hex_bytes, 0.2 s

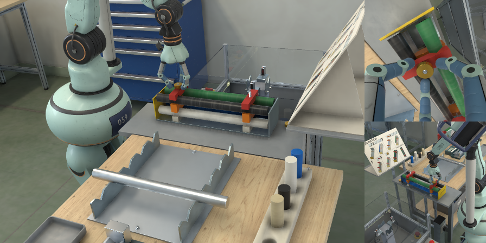R -85 655 1391, 0 100 0, 99 0 13, 40, tips 0 -28 146, 24 14 146, -24 14 147. Base. Camera 1687, -5 50 86, 99 11 0

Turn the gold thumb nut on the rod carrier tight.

8008008008008012B0B76800800800800800800800800800800800800
